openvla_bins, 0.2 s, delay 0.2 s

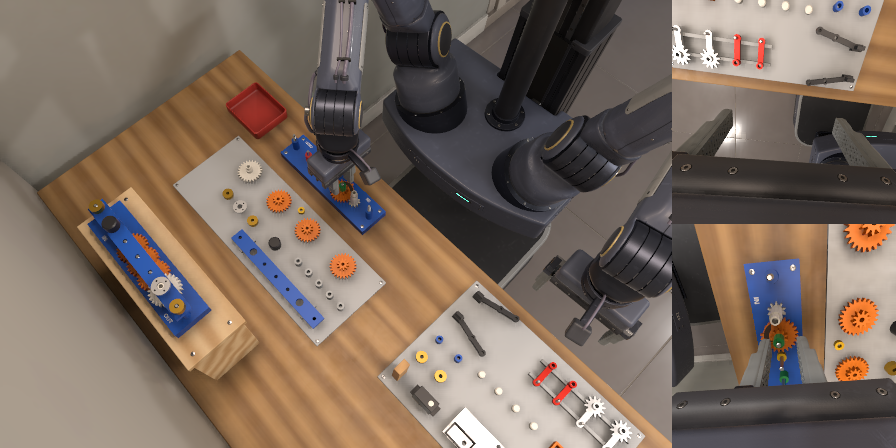R 10 -80 1039, 4 41 91, -74 63 -25, 27. L 360 130 823, 5 40 91, -70 -64 31, 110. Base. Camera 990, -4 -40 -91

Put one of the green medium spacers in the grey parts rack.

128 130 133 128 128 128 70 128 128 128 128 128 128 255 128 128 128
